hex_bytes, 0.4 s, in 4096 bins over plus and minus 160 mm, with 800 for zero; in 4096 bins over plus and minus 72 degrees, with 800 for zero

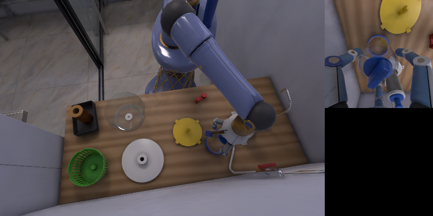R 223 640 136, 0 100 0, 38 0 93, 88, tips 0 -53 147, 44 25 147, -44 26 147. Base. Camera 772, -3 93 38, 100 3 0

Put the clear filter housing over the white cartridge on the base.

7FC80683A8008008008638008FB7DA6AA73E79A95574179A800800800
